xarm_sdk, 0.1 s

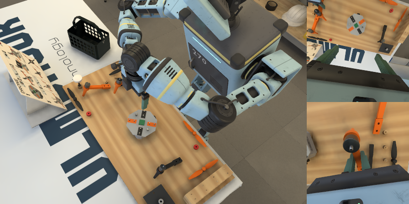R 378 -264 853, 20 0 -98, 7 -100 1, 17. L 499 -1 1145, 0 0 -100, 0 100 0, 110. Base. Camera 815 453 1946, -37 -41 -83, -81 59 7
right.set_servo_cartesian([378.0, -264.2, 853.3, 179.2, -11.8, 4.4])
right.set_gripper_position(133)
left.set_servo_cartesian([498.6, -1.1, 1144.9, 179.9, 0.1, -179.9])
left.set_gripper_position(850)
base.move(0.0, 0.0, 0.0)

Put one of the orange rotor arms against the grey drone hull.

right.set_servo_cartesian([375.6, -224.8, 887.3, 175.2, -10.0, 21.4])
right.set_gripper_position(3)
left.set_servo_cartesian([498.9, -0.7, 1144.6, 179.9, 0.1, -180.0])
base.move(-0.2, 0.1, 0.0)
